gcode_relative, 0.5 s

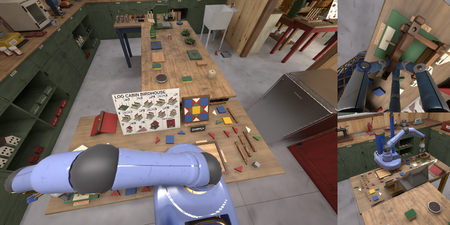R 98 577 116, -2 2 -100, 100 -3 -2, 9, tips 0 -18 146, 6 9 142, -5 9 142. Base. Head -8 55. Camera 11 141 768, 57 -8 -82, -14 -99 0

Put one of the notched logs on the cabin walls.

G91 G1 X0.1 Y0.3 Z-5.8 A0.0 B0.0 C0.0 S0.0
M100 (thumb) 0.0 -1.0 1.0
M100 (index) 1.1 0.0 0.2
M100 (middle) -1.0 0.0 0.0
